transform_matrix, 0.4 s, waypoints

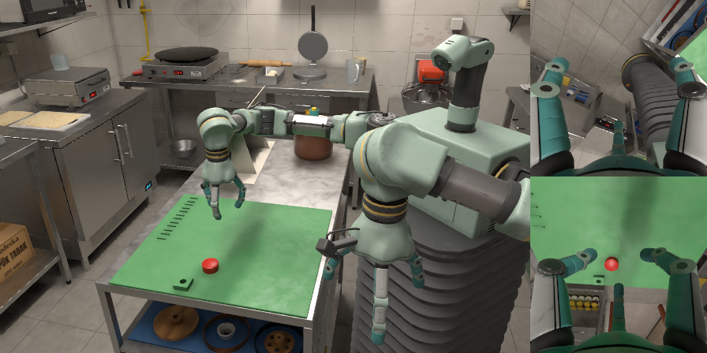R 491 -357 160, 0 0 -100, -34 94 0, 70, tips 0 -43 147, 37 21 146, -37 21 146. L 493 229 303, 0 0 -100, 35 -94 0, 142, tips 0 82 146, 71 -41 147, -71 -41 147. Base. Camera 883 589 779, -43 -77 -46, -86 50 -3
right matrix: -0.941 -0.340 -0.002 0.491 -0.340 0.941 0.000 -0.357 0.002 0.001 -1.000 0.160; gripper: 0.070; thumb: 0.000 -0.043 0.147; index: 0.037 0.021 0.146; middle: -0.037 0.021 0.146
left matrix: 0.937 0.349 0.004 0.493 0.349 -0.937 0.005 0.229 0.006 -0.003 -1.000 0.303; gripper: 0.142; thumb: 0.000 0.082 0.146; index: 0.071 -0.041 0.147; middle: -0.071 -0.041 0.147
base: 0.000 0.000 0.000

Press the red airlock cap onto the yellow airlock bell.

right matrix: -0.945 -0.328 -0.002 0.561 -0.328 0.945 -0.007 -0.305 0.005 -0.006 -1.000 0.095; index: 0.037 0.022 0.147; middle: -0.037 0.022 0.146
left matrix: 0.937 0.349 0.005 0.493 0.349 -0.937 0.004 0.229 0.006 -0.002 -1.000 0.303; thumb: 0.000 0.083 0.146; index: 0.070 -0.041 0.147; middle: -0.070 -0.041 0.147
base: 0.000 0.000 0.001
